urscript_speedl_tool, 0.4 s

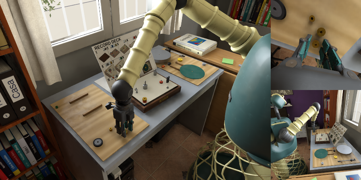R -57 697 605, 0 100 0, 62 0 78, 36. Base. Camera 734, -1 61 79, 100 1 0

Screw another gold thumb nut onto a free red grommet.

speedl(in_tool([-0.001, 0.000, 0.013, 0.00, 0.00, 0.00]), a=5)
rq_move(172)
set_base([0.000, 0.000, 0.000])
